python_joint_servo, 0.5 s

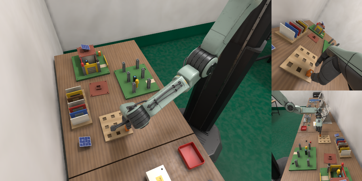R joints 12 28 54 -34 -98 113, 565 -231 888, -1 0 -100, -58 -81 1, 16, tips 19 32 149, 21 81 150, 8 52 89, -13 48 79. Torso joints 828. Base. Camera 914 95 1675, -52 -41 -75, -63 78 1
arm.servo_j([0.215, 0.483, 0.951, -0.597, -1.703, 1.977])
arm.gripper.move(0.016)
arm.move_thumb(0.019, 0.032, 0.149)
arm.move_index(0.021, 0.081, 0.150)
arm.move_middle(0.008, 0.052, 0.089)
arm.move_ring(-0.013, 0.048, 0.079)
torso.move(0.828)
base.move(0.000, 0.000, 0.000)

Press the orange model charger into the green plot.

arm.servo_j([0.215, 0.496, 0.899, -0.588, -1.667, 2.002])
arm.move_middle(0.008, 0.053, 0.089)
arm.move_ring(-0.014, 0.048, 0.080)
